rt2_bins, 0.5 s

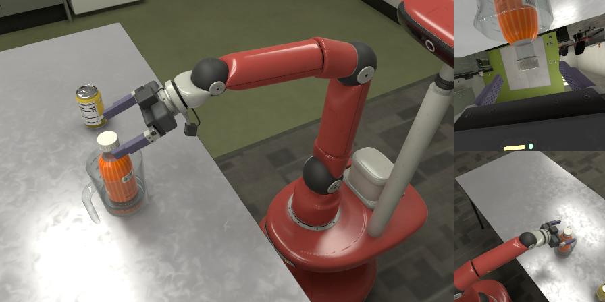R 594 -71 967, 92 -12 -37, 13 99 0, 110. Camera 668 559 1540, -32 -61 -73, -89 46 0

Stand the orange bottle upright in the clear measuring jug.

0 91 133 155 128 128 128 0
